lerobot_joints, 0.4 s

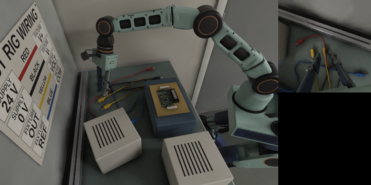R joints -7 46 8 52 9 71 -54, 692 193 912, 13 28 -95, 89 -45 -1, 30. Torso joints 197. Base. Camera 344 666 1447, 24 -66 -71, -95 -30 -4
{"j1.pos": -6.6, "j2.pos": 46.5, "j3.pos": 8.3, "j4.pos": 52.0, "j5.pos": 8.7, "j6.pos": 71.0, "j7.pos": -53.6, "grip.pos": 22, "t1.pos": 196.6, "forward.pos": 0.0, "left.pos": 0.0, "turn_left.pos": 0.0}

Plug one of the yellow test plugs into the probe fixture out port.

{"j1.pos": -7.3, "j2.pos": 46.0, "j3.pos": 7.8, "j4.pos": 52.9, "j5.pos": 8.5, "j6.pos": 70.3, "j7.pos": -52.2, "grip.pos": 22, "t1.pos": 196.6, "forward.pos": 0.0, "left.pos": -0.1, "turn_left.pos": 0.0}
